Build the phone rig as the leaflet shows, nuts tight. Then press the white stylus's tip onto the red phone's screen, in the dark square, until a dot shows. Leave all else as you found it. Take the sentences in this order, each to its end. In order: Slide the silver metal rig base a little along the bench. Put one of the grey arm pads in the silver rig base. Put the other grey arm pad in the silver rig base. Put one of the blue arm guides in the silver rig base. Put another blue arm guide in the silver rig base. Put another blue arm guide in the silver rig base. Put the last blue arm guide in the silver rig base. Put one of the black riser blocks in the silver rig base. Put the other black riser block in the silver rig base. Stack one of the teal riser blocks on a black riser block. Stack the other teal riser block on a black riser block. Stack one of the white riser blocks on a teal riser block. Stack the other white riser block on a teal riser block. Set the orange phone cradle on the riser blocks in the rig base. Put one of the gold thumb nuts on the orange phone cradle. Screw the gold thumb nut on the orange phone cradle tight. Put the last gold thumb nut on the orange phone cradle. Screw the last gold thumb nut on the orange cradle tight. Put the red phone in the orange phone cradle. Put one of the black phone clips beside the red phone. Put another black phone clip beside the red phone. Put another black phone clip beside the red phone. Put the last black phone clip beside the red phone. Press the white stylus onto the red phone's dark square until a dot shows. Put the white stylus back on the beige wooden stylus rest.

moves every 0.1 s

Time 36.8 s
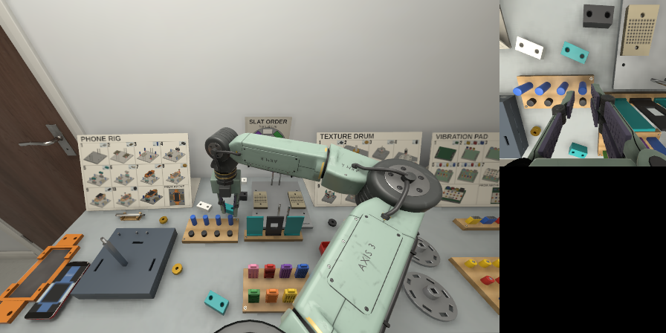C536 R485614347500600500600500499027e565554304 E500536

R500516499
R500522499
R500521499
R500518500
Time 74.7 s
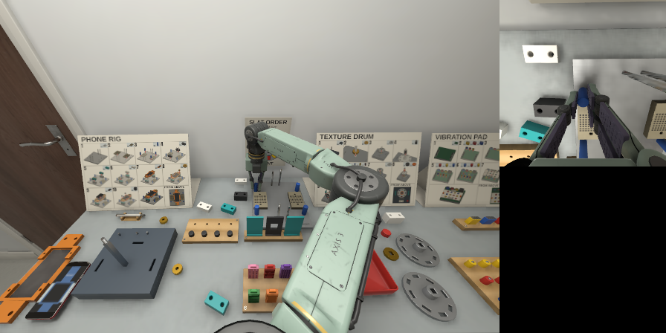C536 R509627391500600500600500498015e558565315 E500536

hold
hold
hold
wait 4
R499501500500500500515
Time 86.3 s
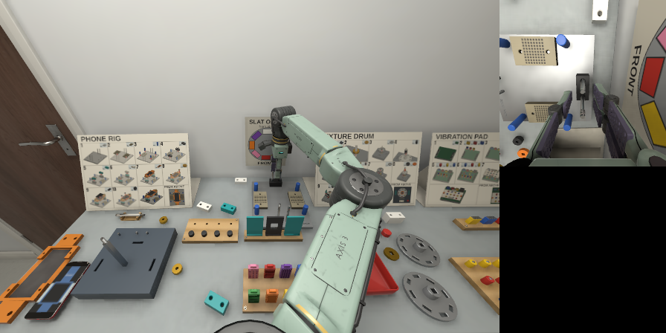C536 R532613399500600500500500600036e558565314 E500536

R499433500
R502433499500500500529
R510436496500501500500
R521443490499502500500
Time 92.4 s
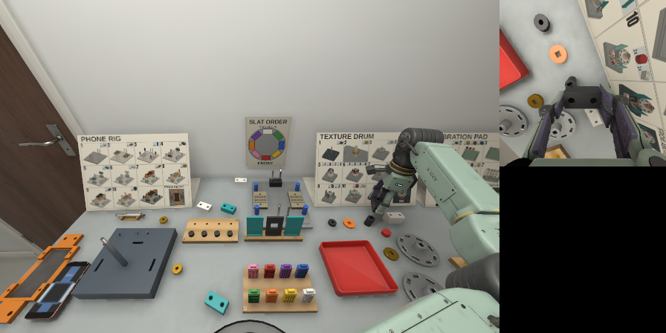C536 R614615354500600500544499590055e588569269 E500536

R442479496500522500500
R439482495499523501500
R438483495499524501500
R439483495500524501500
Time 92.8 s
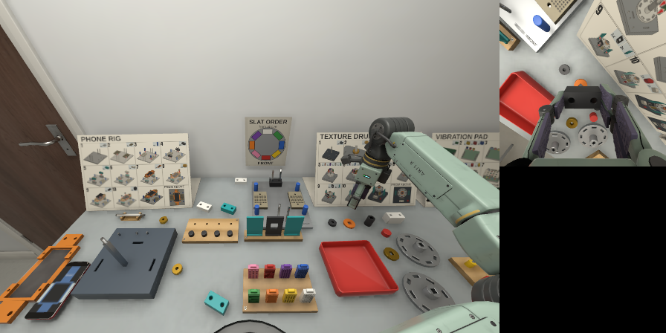C536 R590607352501600500571499571055e588563263 E500536

R439483495500524501500
R440484496500524502500
R440484496500524502500
R440484496500524501500
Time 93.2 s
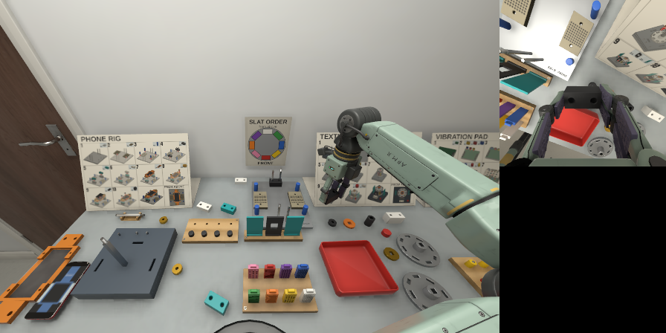C536 R565600350501600500590499544055e587557263 E500536

R440483495500523501500
R440484495500523501500
R443485495500522501500
R448487496499521501500
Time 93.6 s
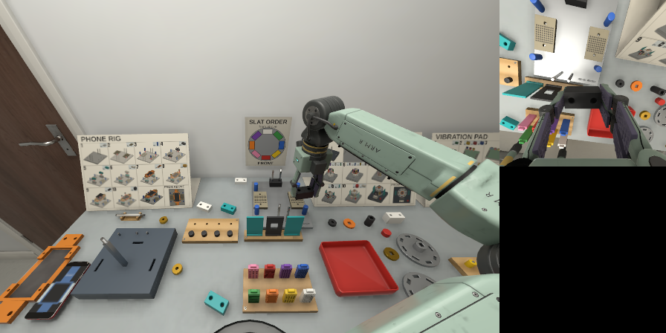C536 R542594348501600500599499513055e583548268 E500536

R458494497499517501500
R471504498500511501500
R484511499
R494513500500502501500
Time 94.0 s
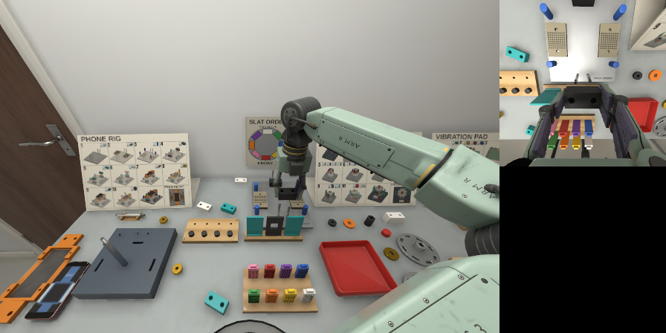C536 R531596347500600500600500500055e579544272 E500536

hold
R501504501
hold
R500500500
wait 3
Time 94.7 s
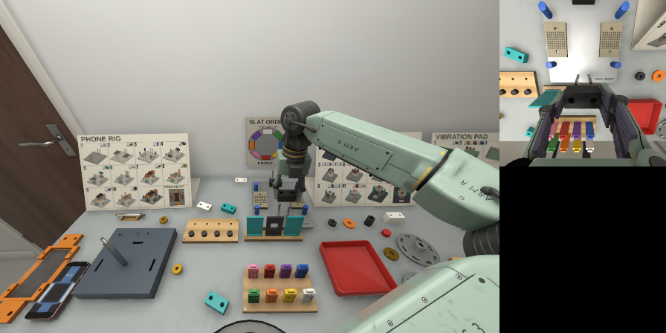C536 R531598348500600500600500499055e580545272 E500536

R501508503e502507503
R501516506
R501520506
R501518503
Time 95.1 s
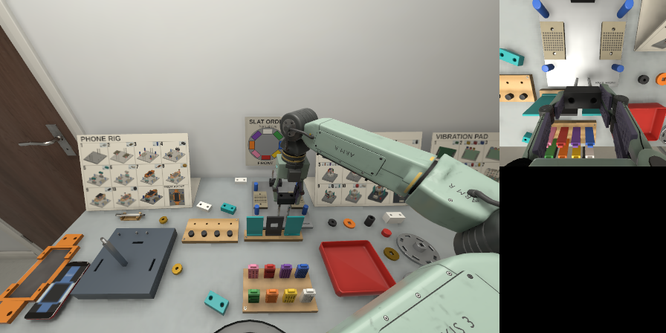C536 R532603349500600499600500499055e581548274 E500536

R500514501
R500512500
R500512500
R500513500
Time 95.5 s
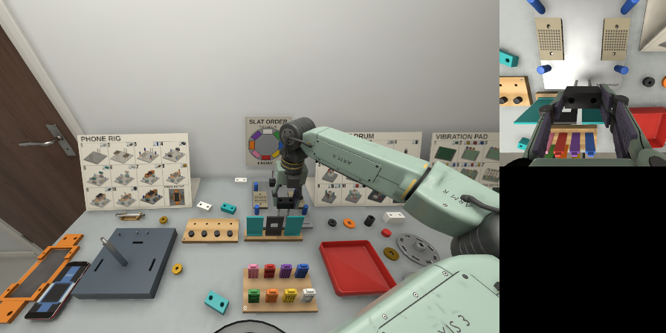C536 R532609349500600500600500500055e581550274 E500536

R500519500
R500526500
R500530500
R500531500
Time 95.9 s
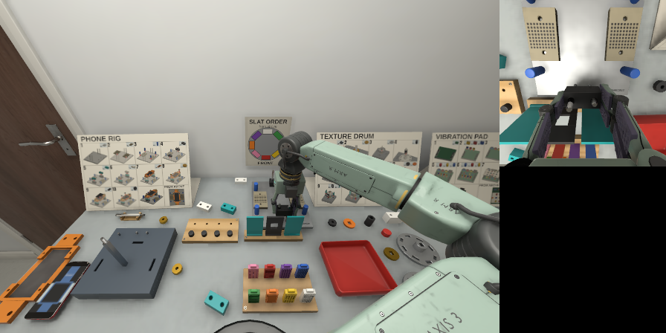C536 R532619349500600500600500499055e583554275 E500536

R500528501
R500524501
R500518501
R500512501
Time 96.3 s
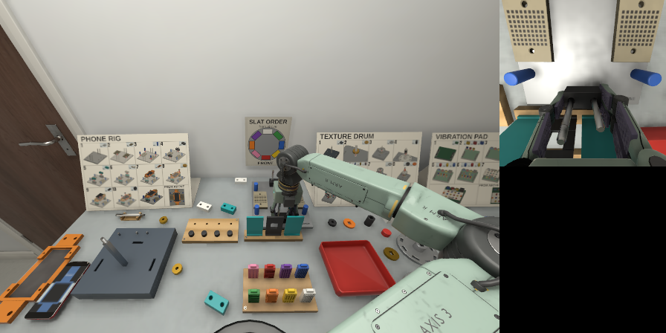C536 R532629349500600499600500499055e584559276 E500536

R500506501
hold
hold
R500501501500500500515
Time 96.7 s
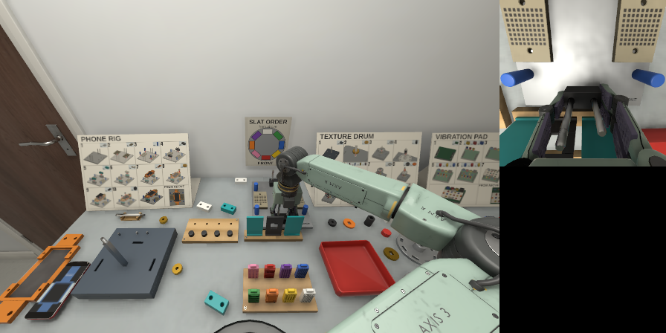C536 R532629350500600500600500499055e584559276 E500536

R500501501500500500509
hold
hold
hold
hold
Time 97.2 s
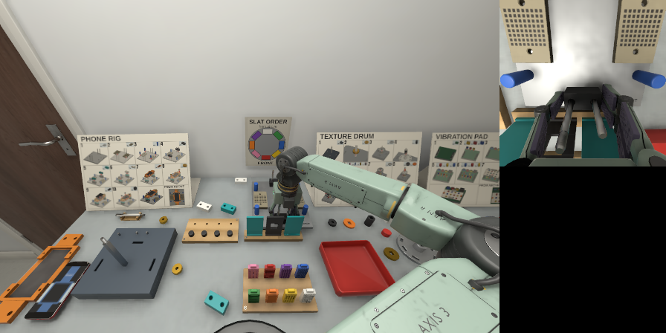C536 R532629350500600500600500500064e584559276 E500536

R500490499
R500480499
R501469500
R500463499500500500474
